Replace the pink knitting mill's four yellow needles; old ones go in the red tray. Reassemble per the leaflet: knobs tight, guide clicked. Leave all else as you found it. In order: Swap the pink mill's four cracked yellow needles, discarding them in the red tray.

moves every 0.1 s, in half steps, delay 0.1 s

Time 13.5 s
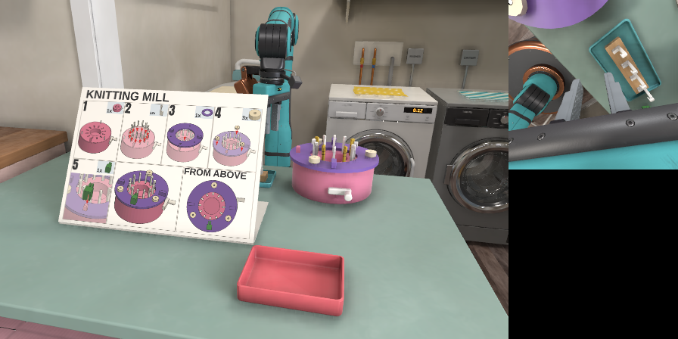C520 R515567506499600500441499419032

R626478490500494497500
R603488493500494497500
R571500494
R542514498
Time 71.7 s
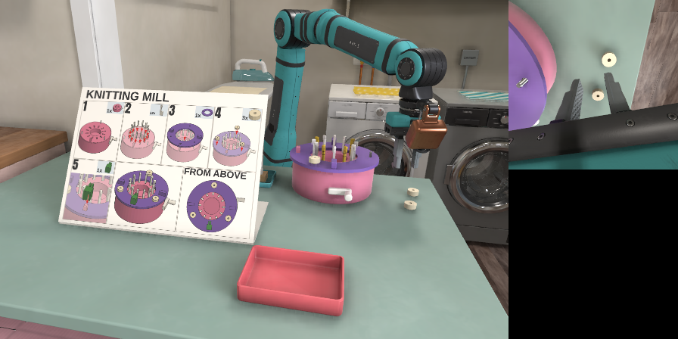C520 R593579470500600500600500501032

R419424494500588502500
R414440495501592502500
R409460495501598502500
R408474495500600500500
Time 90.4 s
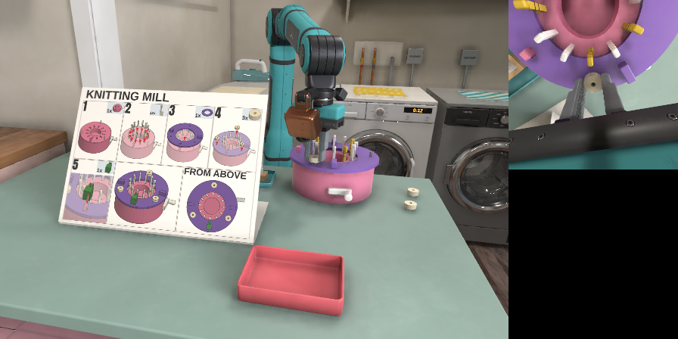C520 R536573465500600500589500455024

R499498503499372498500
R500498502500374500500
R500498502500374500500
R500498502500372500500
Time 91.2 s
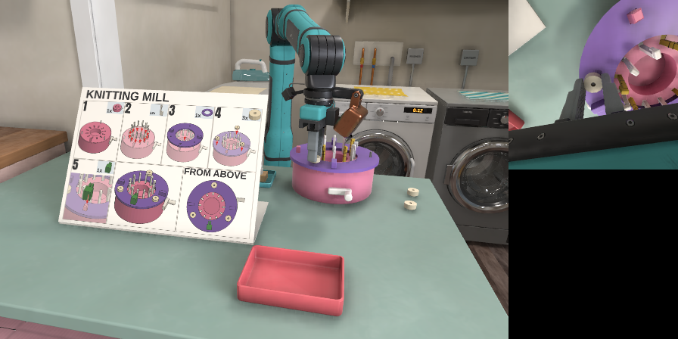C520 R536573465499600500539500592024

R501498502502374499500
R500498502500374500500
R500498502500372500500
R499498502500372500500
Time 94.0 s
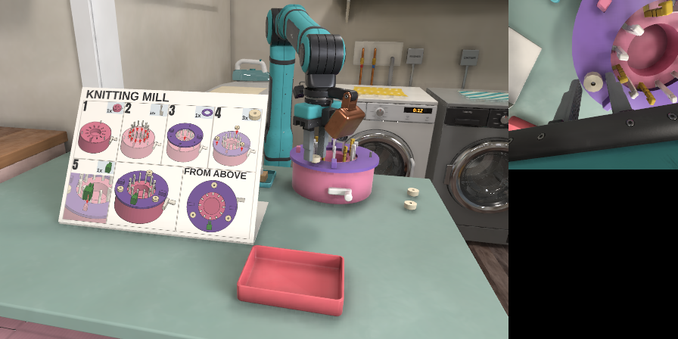C520 R536572465500600501584500554035

R501496503498626499500
R499496502500626500500
R498498502500628500500
R498498502500628502500
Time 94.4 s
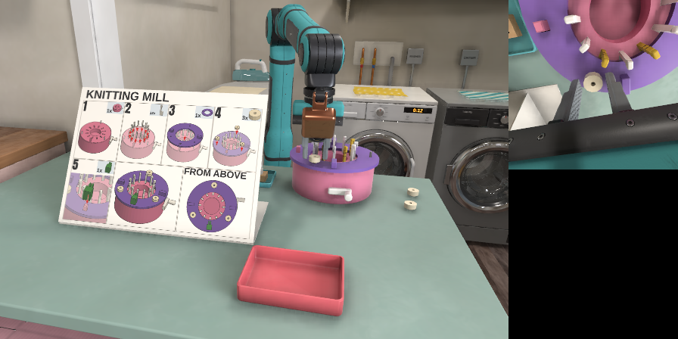C520 R536572465501600500597500476035

R499498503501628502500
R501498502500626500500
R501498501500626500500
R501498503500620500500
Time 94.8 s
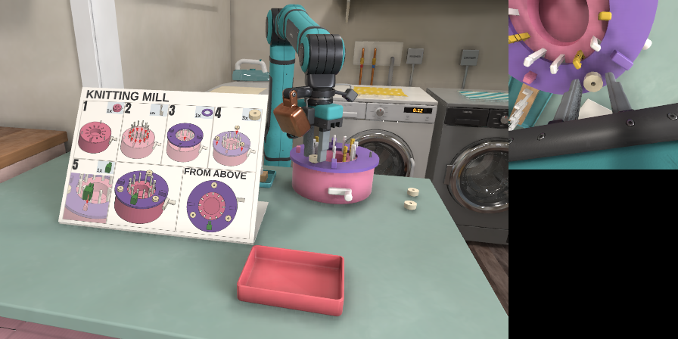C520 R536572465500600500548500412035

R499500502500598500500
R500502502500570500500
R500500502500538500500
R500500502500514500465
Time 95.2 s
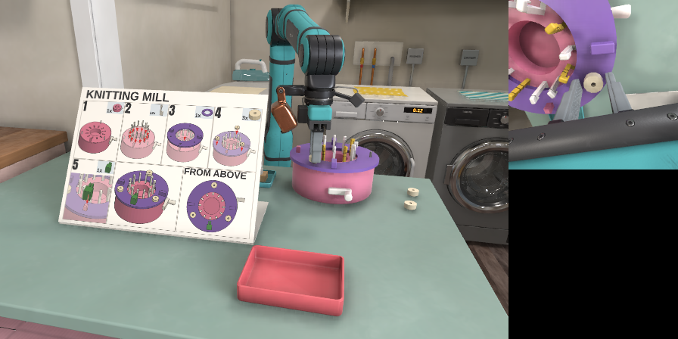C520 R536572465500600500495500400035

R498498502500502500500
hold
hold
R498498502500486500500
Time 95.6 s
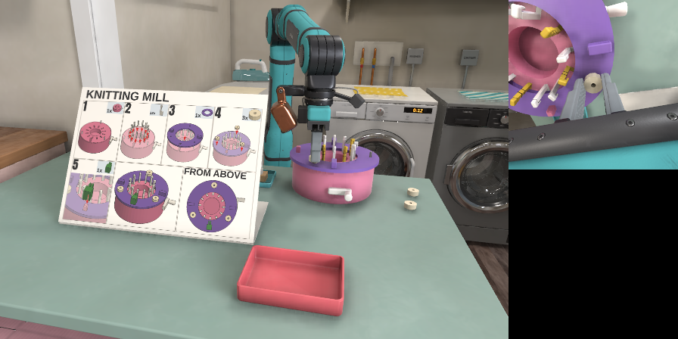C520 R536573465500600500488500401024

R498498502500446500500
R498498502500406500500
R498498502500382500500
R498498502500376500500
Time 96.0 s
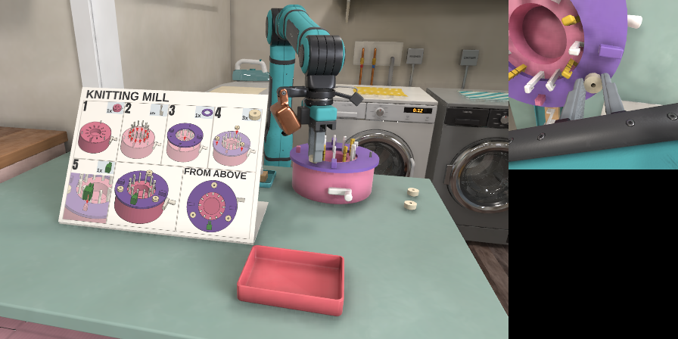C520 R536573465500600500527500404024

R497498501500374500500
R499498502500374500500
R499498501500376500500
R498498501499376498500
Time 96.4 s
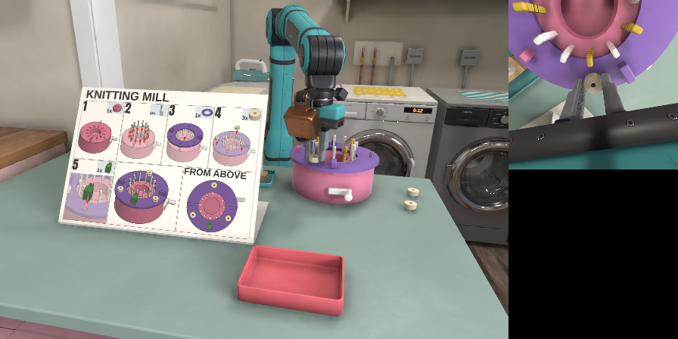C520 R536573465500600501588500453024

R498498501497374499500
R498498500498374500500
R500498500500374500500
R500498500500376500500
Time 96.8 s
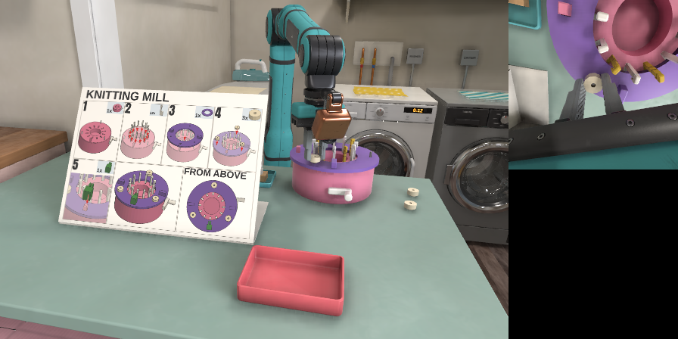C520 R536573465500600500598500522024

R500498500498376499500
R500498500498374499500
R501498501500374500500
R501498502500374500500
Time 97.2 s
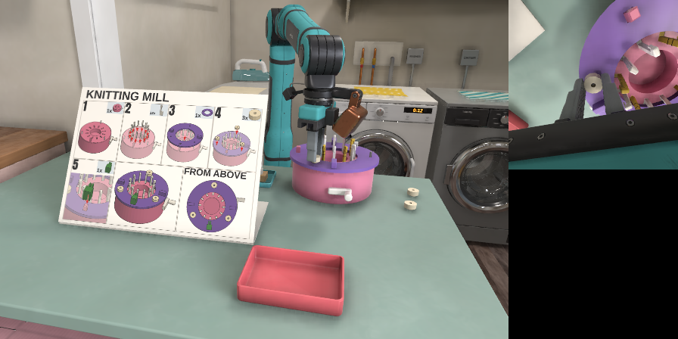C520 R536573465500600500543500590024

R501498502500376500500
R500498502500376500500
R500498502500374498500
R501498502501374498500
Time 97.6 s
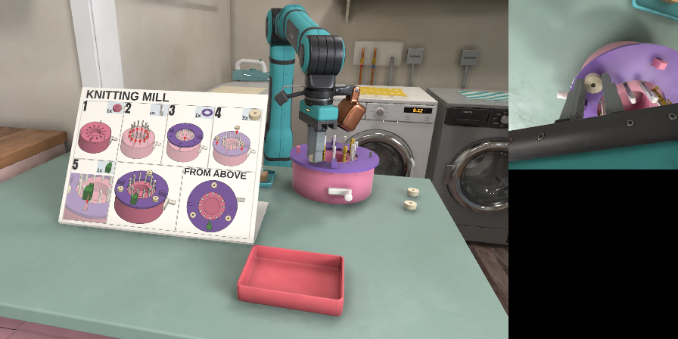C520 R536572465499600500474500597024

R501496503500388500500
R500490503502428501500
R500486503
hold
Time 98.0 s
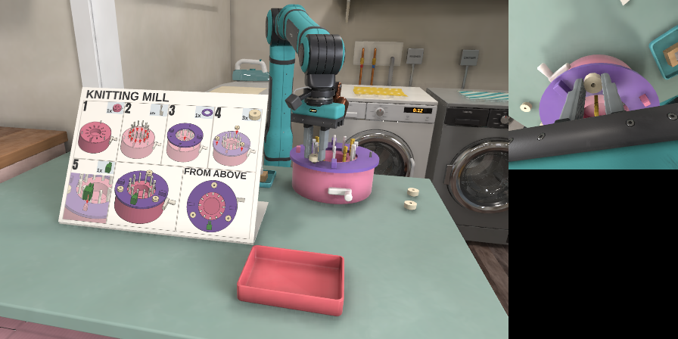C520 R536572465500600500417500556024

R501492502
hold
hold
hold
R499488503
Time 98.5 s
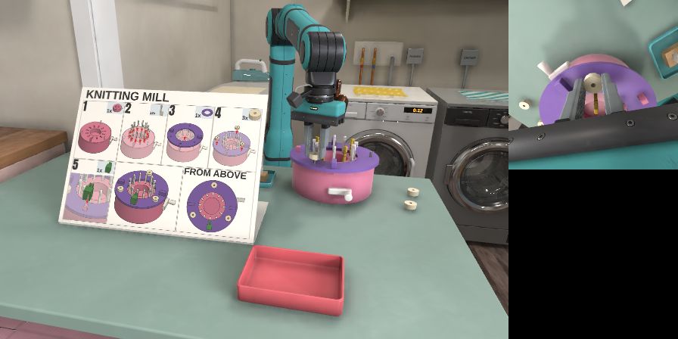C520 R536571465500600500417499555024

R501478502499502498500
R500462500499508498500
R500456493500520500500
R498466480500548500500
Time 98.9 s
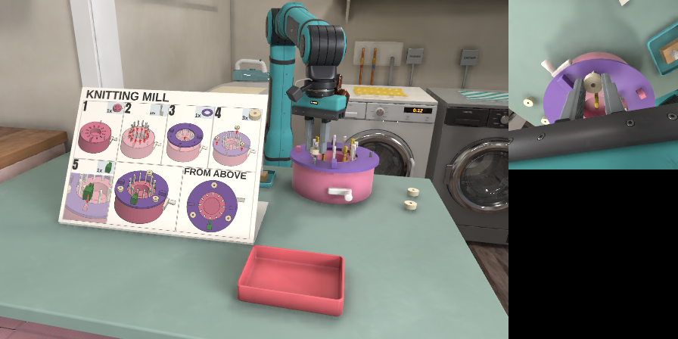C520 R536568465500600500418500557024

R499484466500578500500
R498502456500602500500
R499512452500614500500
R499516451500620500500
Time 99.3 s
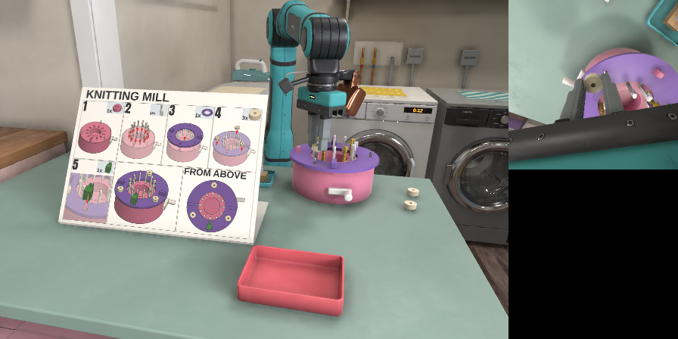C520 R536564458500600501458499591024

R499518451497622501500
R499518449498622502500
R499520450498620500500
R497522449500620500500
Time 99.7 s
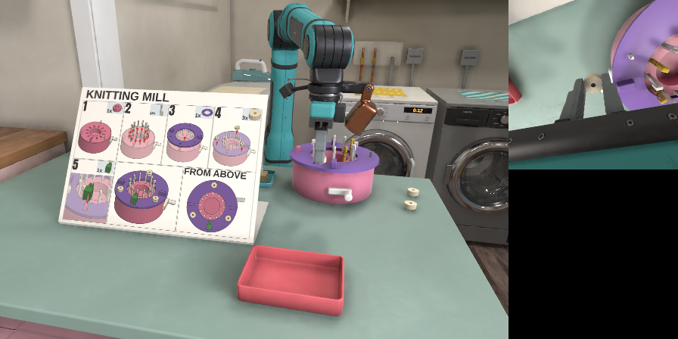C520 R536568448500600501534500594024

R494528450500618500500
R489544448498612501500
R482560448497602500500
R473578452497586501500
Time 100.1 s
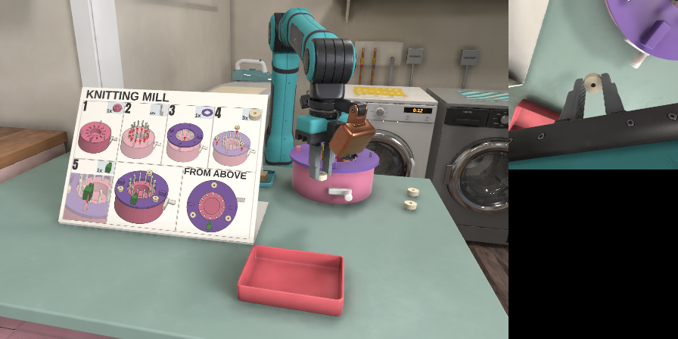C520 R535575438500600501589500546024

R470586459498568499500
R474582472500544500500
R485570483500526500500
R494550495
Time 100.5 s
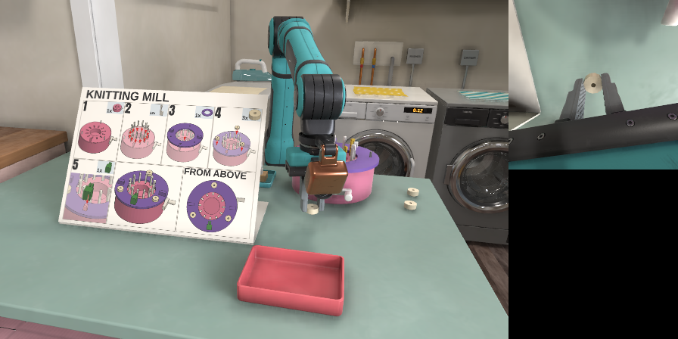C520 R530591431500600501600499508024

R498532500
hold
R500502502
hold
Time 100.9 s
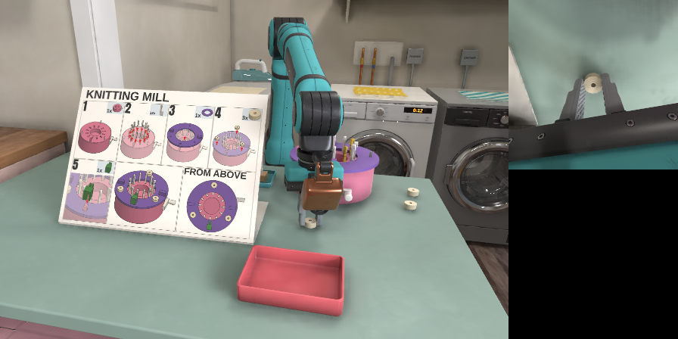C520 R530596430500600501600500505024

hold
R500498502500502500514
R500498502500502500508
hold
hold
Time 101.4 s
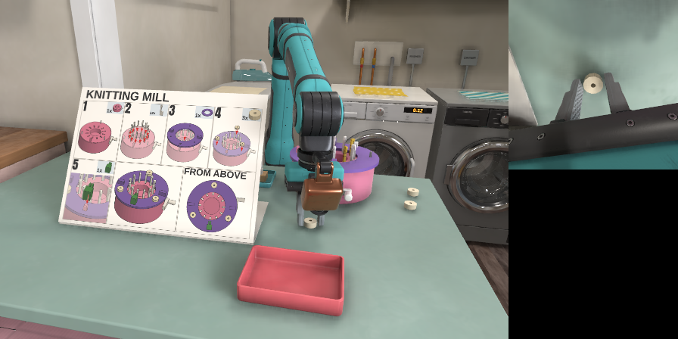C520 R530597430500600501600500504032

R498488502
R498474502
R504450512498502500494
R515422529498506500500
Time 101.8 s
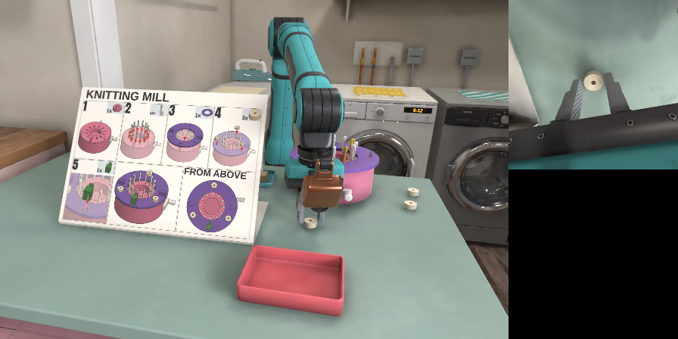C520 R530594430500600500600500504026

R528398551500510500500
R538388569500516500500
R547396586500520500500
R554412601500522500500
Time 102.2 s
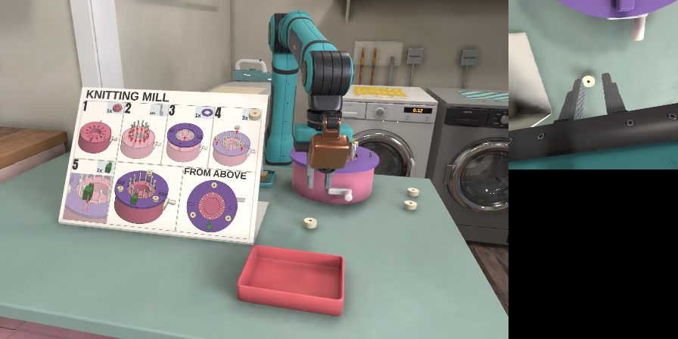C520 R535576440500600500600500496026

R554434599500522500500
R544454586502520500500
R532478562502514500500
R518498538502508500500
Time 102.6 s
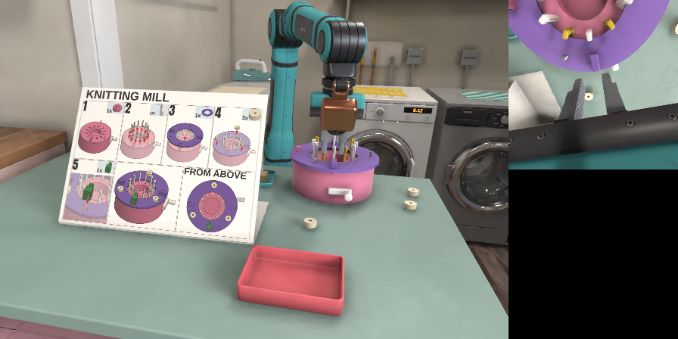C520 R545565457500600500599500483026

R508510519
R502508508
hold
hold
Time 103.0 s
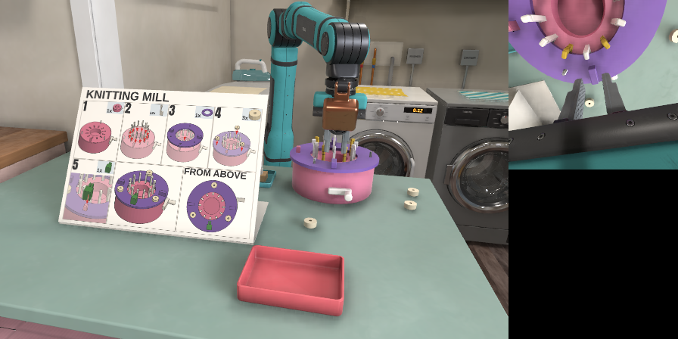C520 R546566460500600500598500481026

hold
R498504502
R498514502
R498528500
R498538500
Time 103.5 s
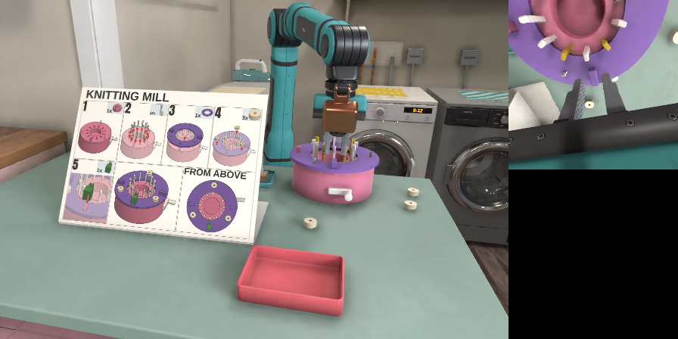C520 R546568460500600500598500481026

R498534500
R498524502
hold
hold
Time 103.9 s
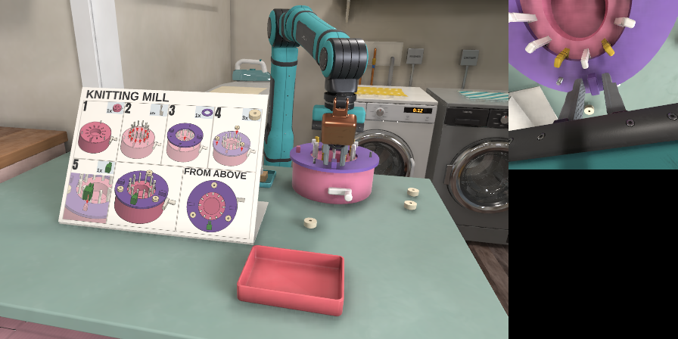C520 R546574460500600500598500481026

hold
R500498502500500498474
hold
hold
hold
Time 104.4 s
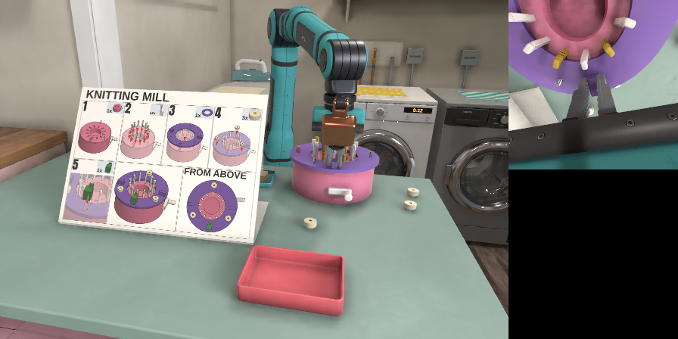C520 R546574460500600500598500481012

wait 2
R498490502
R498484502
R498476502
R498474502
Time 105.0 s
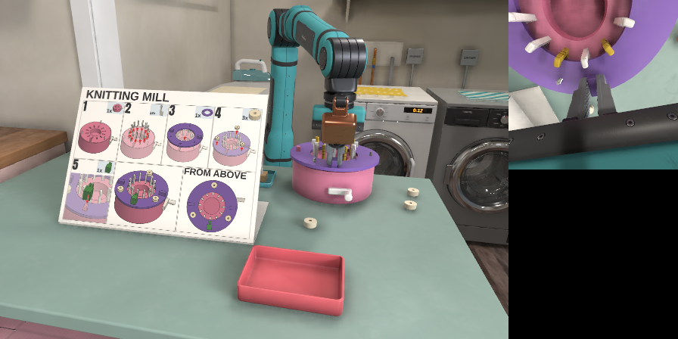C520 R546573460500600500598500481011

R498472502
R498474502
R498474502
R498470502
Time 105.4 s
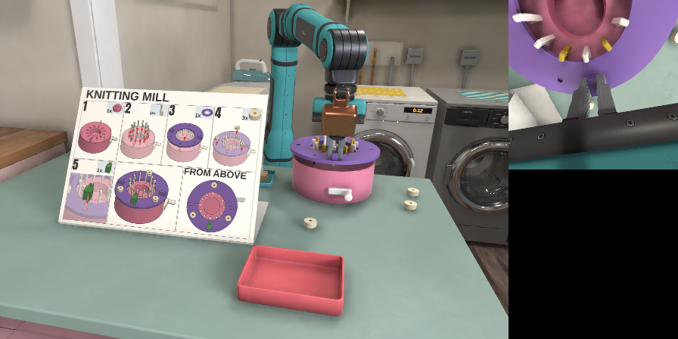C520 R546569460500600500598500481011

R498458502
R500444500
R505438485
R510444459
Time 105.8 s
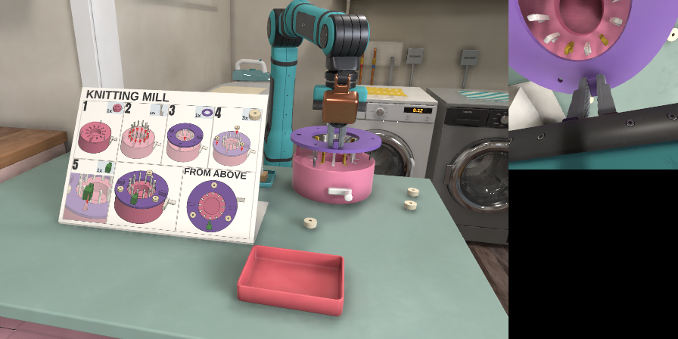C520 R546561460500600500598500481011

R521466420
R529486388
R535500367
R535504358
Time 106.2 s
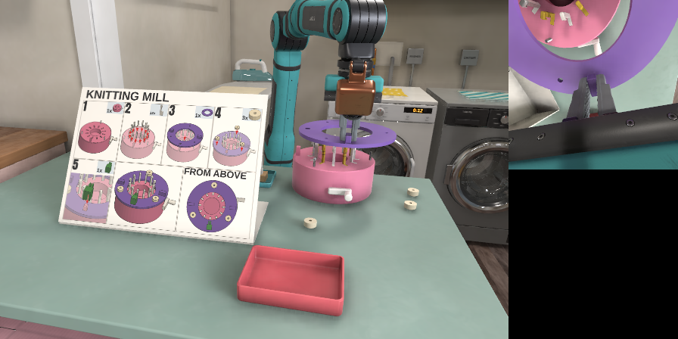C520 R550555444500600500598500481011

R537510356500500500500
R537518358
R536534360
R531548367
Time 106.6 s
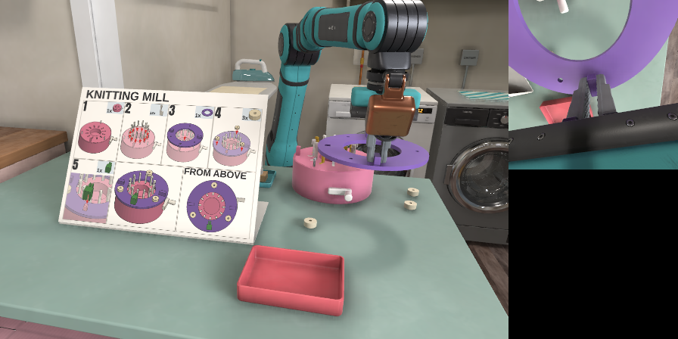C520 R557558420500600501598500481011

R528572382
R525594401
R518612427
R511618451
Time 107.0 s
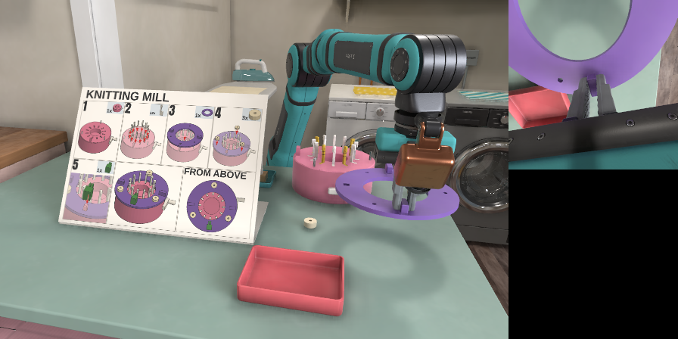C520 R563573395500600501598500481011

R505606475
R502584489
R500554498
R500532502
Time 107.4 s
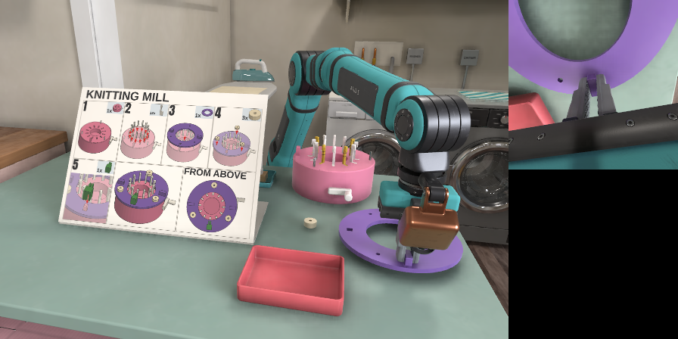C520 R564593389500600500598500481011

R500512502
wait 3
R498498502500500500515
hold
hold
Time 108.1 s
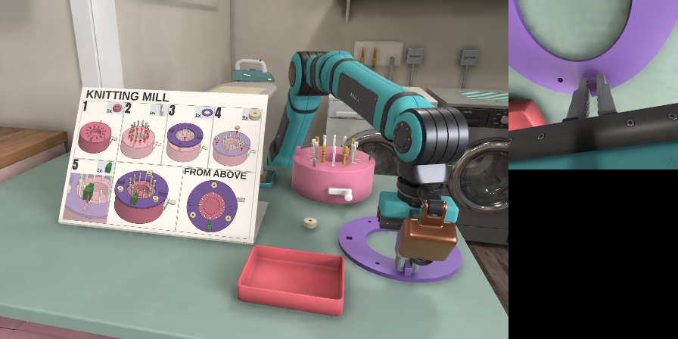C520 R565596389500600500598500481011

hold
hold
hold
R499490504
R499478504
